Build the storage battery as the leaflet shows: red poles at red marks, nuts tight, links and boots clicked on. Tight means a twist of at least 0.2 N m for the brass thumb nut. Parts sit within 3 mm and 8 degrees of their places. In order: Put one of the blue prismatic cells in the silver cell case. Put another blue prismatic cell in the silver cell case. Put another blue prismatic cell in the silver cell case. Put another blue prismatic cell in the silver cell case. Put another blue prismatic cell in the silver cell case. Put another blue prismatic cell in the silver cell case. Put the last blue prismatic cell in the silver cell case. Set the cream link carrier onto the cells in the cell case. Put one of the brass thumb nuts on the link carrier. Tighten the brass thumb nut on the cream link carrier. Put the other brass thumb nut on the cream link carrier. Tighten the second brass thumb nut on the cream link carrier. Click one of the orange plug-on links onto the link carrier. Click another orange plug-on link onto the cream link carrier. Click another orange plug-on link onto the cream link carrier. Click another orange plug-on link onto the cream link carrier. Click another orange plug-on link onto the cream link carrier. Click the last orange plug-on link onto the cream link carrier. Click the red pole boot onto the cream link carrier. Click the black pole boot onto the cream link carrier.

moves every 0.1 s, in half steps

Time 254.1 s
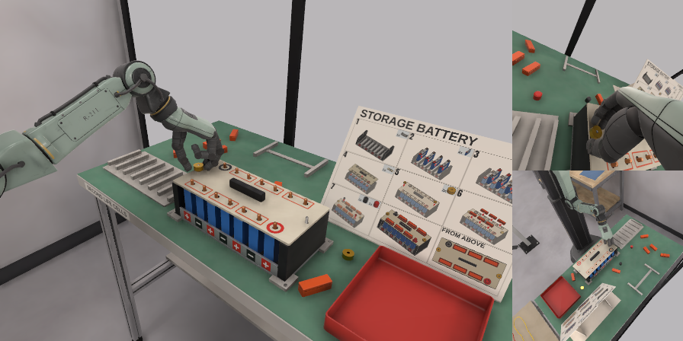C530 R465609446500600500592500540030t519532648i530581650m508581650r487548580e385573367

R500500496502442501500
R501498498502444501500
R502500501501444498500
R502500501500444500500
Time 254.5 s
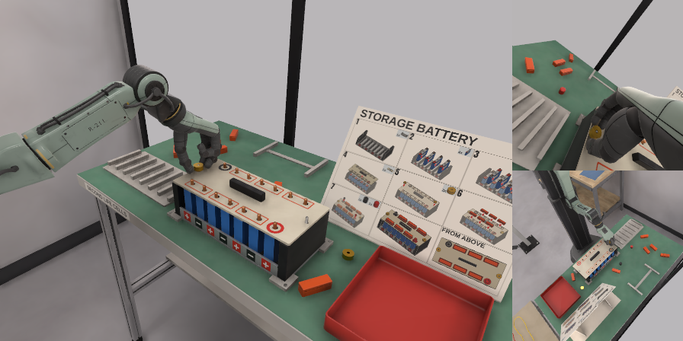C530 R464609447501600500565500576030t519532648i530581650m508581650r487548580e383573366

R501500498500444500500
R501500498502442501500
R501500498501440503500
R503500499499434502500
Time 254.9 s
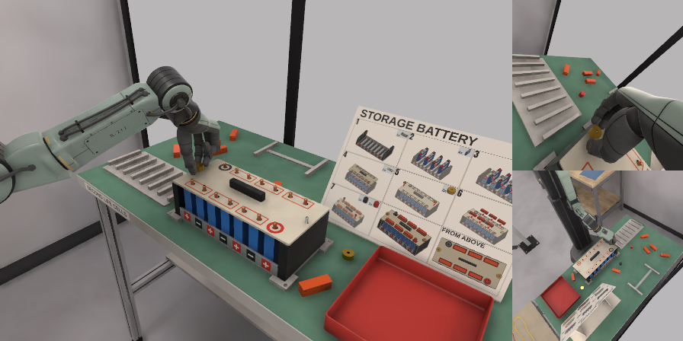C530 R464608446500600501531499595030t519532648i530581650m508581650r487548580e389573371

R502502501500430500500
R502500501500424500500
R501500498497416501500i500498500
R503500499497410501500t500503500i500495500m500496500
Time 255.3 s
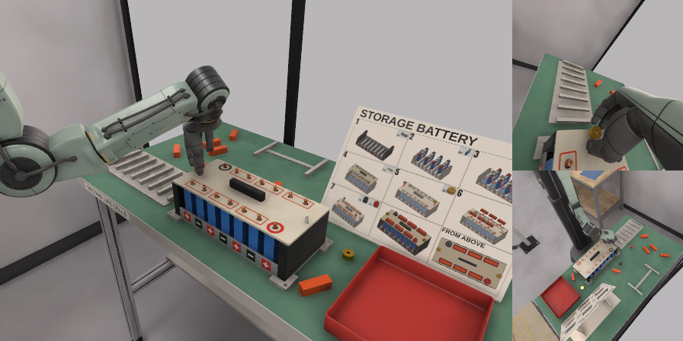C530 R464609446501600501463499593029t519532648i530579650m508581650r487548580e403571378

R502500501497408501500t500505500i500495500m500494500
R502498501498438504500t500508501i500494500m500492500
R500498500498482504500t500509501i500494500m500495500
R498500499497524501500t500497500i500499500m500495500
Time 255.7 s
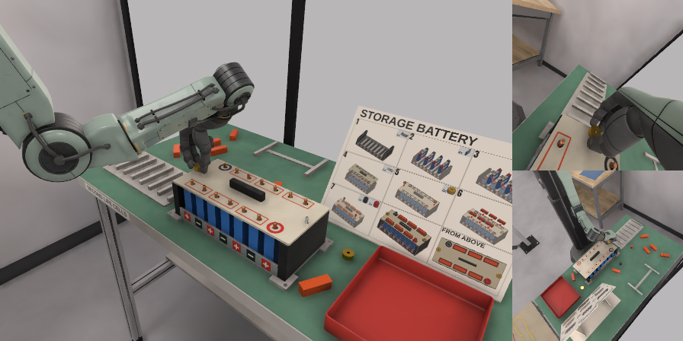C530 R464609447500600501433499574018t519537650i531575651m508574650r487548580e415568385

R496500498498558499500t501511496i499493498m500495498r500500499
R496500498500574500500t504525491i498488496m500489495r500500497
R499500497500578500500t505537484i498483493m499484491r500500496
R498500499500580500500t506537484i498484493m499481490r500500496
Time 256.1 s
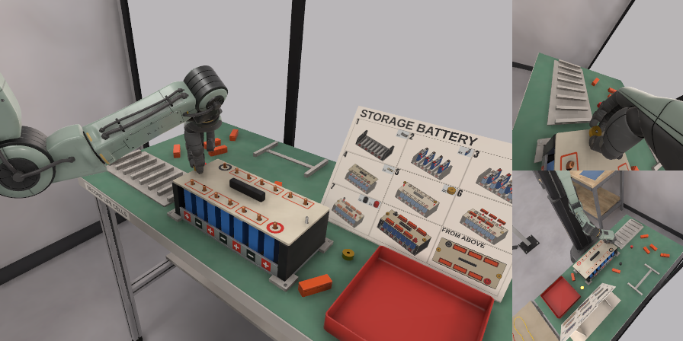C530 R464609446500600500478500597014t517539648i531571650m508574650r487548577e402571378

R497500501500580500500t508537484i497483493m499480490r500500497
R499500502501576498500t511536485r500500497
R500498500501570498500t514536485i496486495m498479490r500501497
R503498499501554498500t517535486i496489496r500501497
